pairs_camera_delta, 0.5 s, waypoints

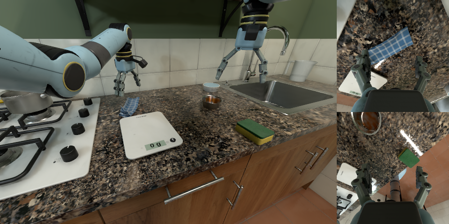R 228 -103 434, 0 88 48, 91 20 -36, 104. L -179 -100 625, 0 84 55, 48 -48 73, 104. Head 24 29. Camera 289, 0 -88 -48

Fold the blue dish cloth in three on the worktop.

R: position x=+0 y=-1 z=+0 rotation rx=+0.1 ry=+0.0 rz=+0.0 | L: position x=+5 y=-3 z=-17 rotation rx=-1.3 ry=+17.7 rz=+10.6 grip=-1
